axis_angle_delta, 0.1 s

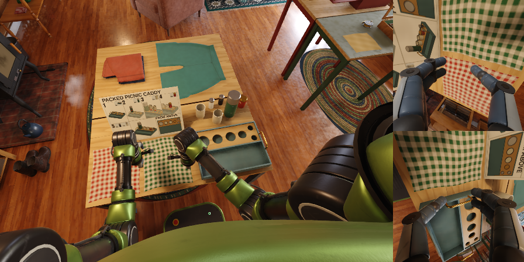R 410 -35 957, 40 2 -92, 92 -5 40, 46, tips 0 -32 146, 12 31 147, -12 31 147. L 475 188 936, 41 -2 -91, -91 3 -41, 45, tips 0 32 145, 12 -31 146, -12 -31 146. Base. Camera 96 -11 1813, 45 -11 -89, -23 -97 0

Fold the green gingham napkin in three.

right position: 0.0 -0.1 0.0; rotation: 0.98 -0.19 0.07 0.1; thumb: 0.0 0.0 0.0; index: 0.0 0.0 0.0; middle: 0.0 0.0 0.0
left position: 0.0 0.0 0.0; rotation: 0.97 -0.23 0.10 0.1; gripper: 4.6; thumb: 0.0 0.0 0.0; index: 0.0 0.0 0.0; middle: 0.0 0.0 0.0
base: 0.7 1.2 -0.7
